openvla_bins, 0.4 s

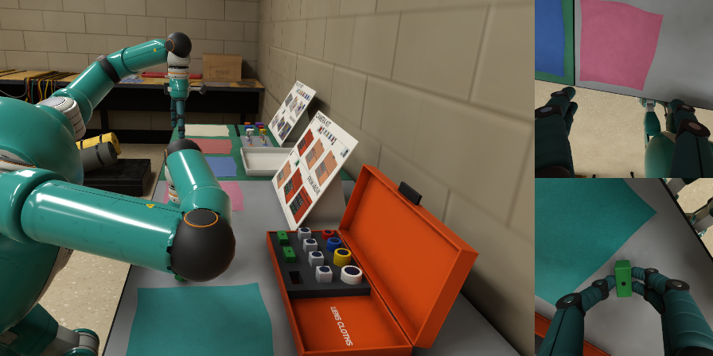R -177 179 885, -6 94 33, -84 -23 50, 18, tips 0 -18 145, 12 17 147, -12 17 147. L -260 -147 1221, -6 94 34, 27 34 -90, 126, tips 0 75 145, 12 -74 147, -12 -74 147. Base. Camera 518, 5 -94 -34

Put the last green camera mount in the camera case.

128 126 127 128 128 128 6 128 128 128 128 128 128 128 128 128 128 128 128 128 128 128 255 128 128 128 128 128 128 128 128 128 128 128 128
